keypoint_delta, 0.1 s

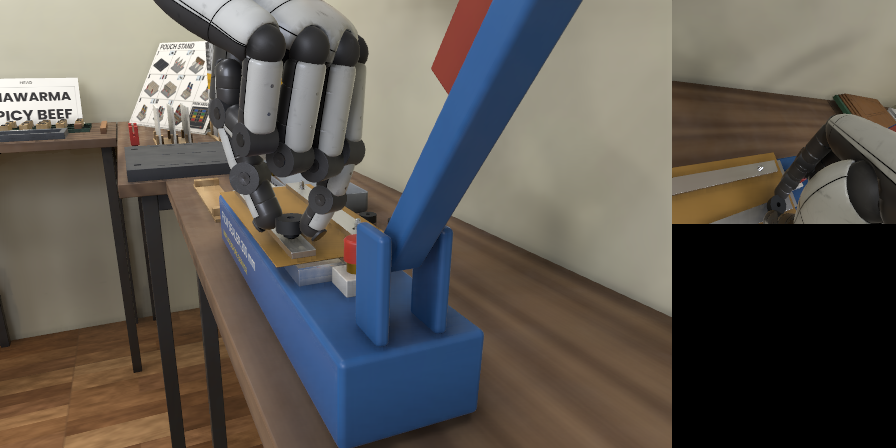R -34 103 355, 0 100 1, 91 1 -40, 5, tips 22 48 176, 22 85 179, 9 64 89, -15 61 80, -31 59 72. Base. Camera 205, 0 31 95, 100 0 0

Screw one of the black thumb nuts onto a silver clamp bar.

R500500502508501501490501494t501508498i502488497m500499500r500500500l501499500 B500500500
